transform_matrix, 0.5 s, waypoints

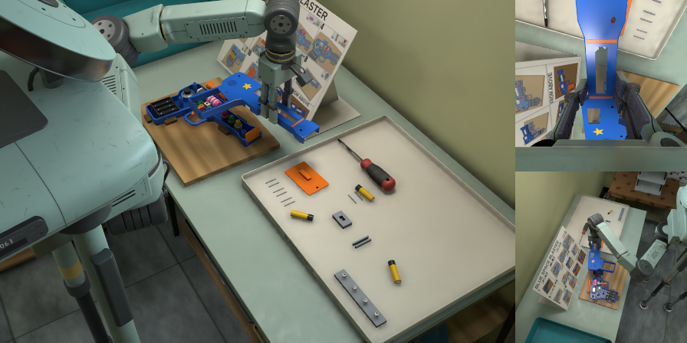R 648 91 131, 0 6 -100, -100 -10 0, 41. Base. Camera -41 -734 1004, 43 56 -71, 78 -62 -3
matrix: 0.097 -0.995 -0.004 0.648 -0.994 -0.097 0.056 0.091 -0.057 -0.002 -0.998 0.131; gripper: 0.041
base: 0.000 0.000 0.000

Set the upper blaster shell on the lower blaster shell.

matrix: 0.058 -0.998 -0.007 0.607 -0.998 -0.058 0.009 0.228 -0.009 0.007 -1.000 0.113; gripper: 0.029
